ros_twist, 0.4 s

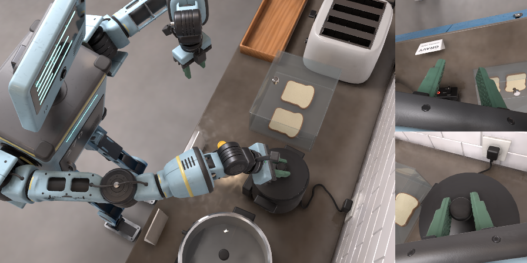R 731 141 213, 62 41 -67, 56 -83 0, 29. L 372 300 327, 0 -1 -100, 40 92 -1, 49. Camera 781 -331 1367, -26 37 -89, 90 43 -9

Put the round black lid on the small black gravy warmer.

right_twist: {linear: {x: 0.003, y: 0.003, z: -0.003}, angular: {x: 0.00, y: 0.00, z: 0.00}}
right_gripper: {position: 0.001}
left_twist: {linear: {x: 0.000, y: 0.000, z: 0.000}, angular: {x: 0.00, y: 0.00, z: 0.00}}
left_gripper: {position: 0.049}
